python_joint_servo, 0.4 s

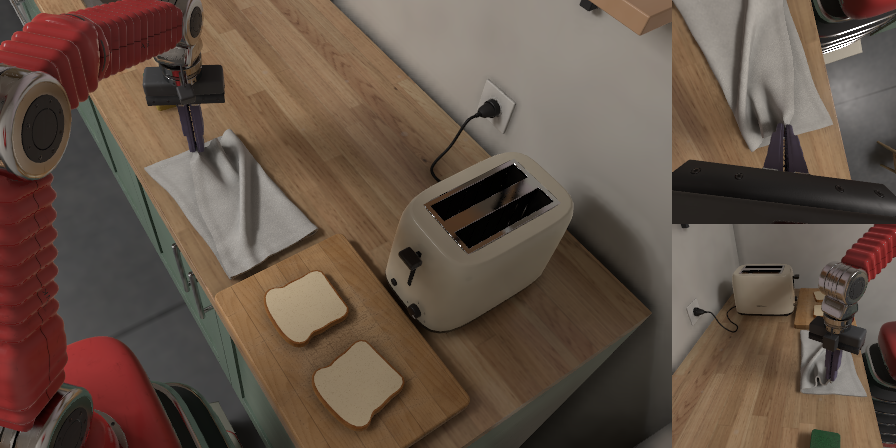R joints -44 22 94 0 64 -20, 428 392 49, 0 0 -100, -90 44 0, 3. Camera 180 -397 891, 36 48 -80, 84 -54 5
arm.servo_j([-0.767, 0.384, 1.641, -0.003, 1.113, -0.346])
arm.gripper.move(0.003)

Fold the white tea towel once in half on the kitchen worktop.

arm.servo_j([-0.774, 0.363, 1.626, 0.003, 1.155, -0.353])
arm.gripper.move(0.000)
